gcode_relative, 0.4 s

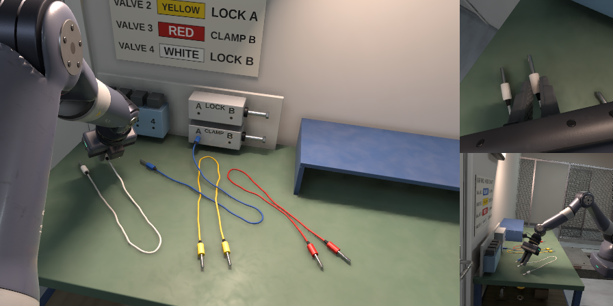R 686 211 42, 39 44 -81, 75 -66 1, 12. Base. Camera 33 -210 555, 82 13 -56, 19 -98 6

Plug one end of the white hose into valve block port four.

G91 G1 X3.6 Y-11.6 Z20.8 A0.0 B0.0 C0.0 S0.5
